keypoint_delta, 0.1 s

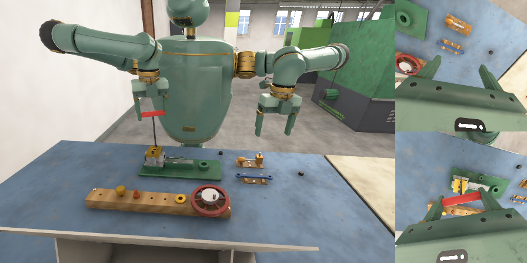R -149 260 616, 0 100 2, 93 -1 36, 79. L 249 285 552, 0 100 0, 100 0 10, 90. Base. Camera 473, 1 46 89, 100 -2 0

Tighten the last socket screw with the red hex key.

R499501498509501503492501496 L500500499 B500500500
